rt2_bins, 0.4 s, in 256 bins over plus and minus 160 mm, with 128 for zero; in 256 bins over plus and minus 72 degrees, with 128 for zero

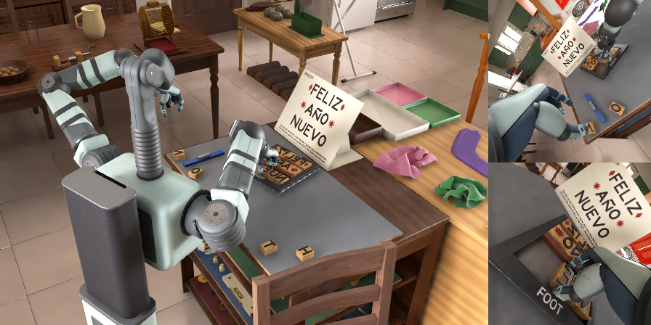R 628 42 43, 0 1 -100, 99 -14 0, 24, tips 12 15 104, 12 64 105, 6 38 52, -8 36 47. L 434 299 276, 0 0 -100, -97 26 0, 28, tips 13 -11 104, 13 -67 105, 5 -36 62, -8 -34 55. Base. Camera -661 -837 1108, 66 50 -55, 61 -79 0

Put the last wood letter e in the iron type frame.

0 127 124 123 128 128 128 229 128 128 128 128 128 128 128 128 128 128 128 128 128 128 128 128 128 128 168 128 128 128 128 128 128 128 128 128 128 128 128 128 128 128
